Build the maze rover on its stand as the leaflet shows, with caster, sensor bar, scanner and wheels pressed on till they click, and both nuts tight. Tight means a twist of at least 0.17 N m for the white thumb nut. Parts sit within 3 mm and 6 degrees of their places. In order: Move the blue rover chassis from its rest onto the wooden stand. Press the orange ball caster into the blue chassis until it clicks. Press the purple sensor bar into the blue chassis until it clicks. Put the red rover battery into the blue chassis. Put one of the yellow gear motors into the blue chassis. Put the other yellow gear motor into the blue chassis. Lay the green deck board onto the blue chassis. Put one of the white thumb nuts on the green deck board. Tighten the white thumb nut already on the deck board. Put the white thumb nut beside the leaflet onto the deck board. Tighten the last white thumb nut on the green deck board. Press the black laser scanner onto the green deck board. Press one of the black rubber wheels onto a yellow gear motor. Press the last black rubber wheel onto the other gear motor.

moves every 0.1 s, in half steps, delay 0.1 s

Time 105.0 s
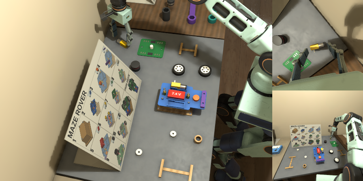C559 R460775490494600493424500565081e540681459

R498510500
R500504500
hold
R500500500500500500472
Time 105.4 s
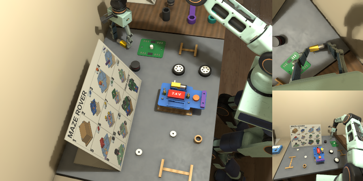C559 R460777489494600494424500565081e540682459

hold
hold
hold
hold
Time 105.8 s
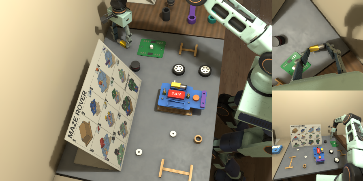C559 R460777490494600494424500565063e540682459

hold
hold
hold
R502482500
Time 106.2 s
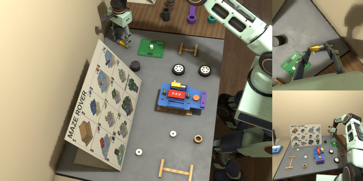C559 R460777490494600494424500565061e540682459

R502464500
R505456495500502500500
R510462486500508500500
R522462474500516500500
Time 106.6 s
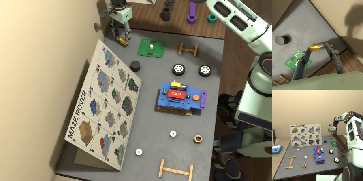C559 R461770489494600494425500567061e541678458

R533458465498524500500
R540450457498528498500
R543448453500532498500
R541456453500534498500
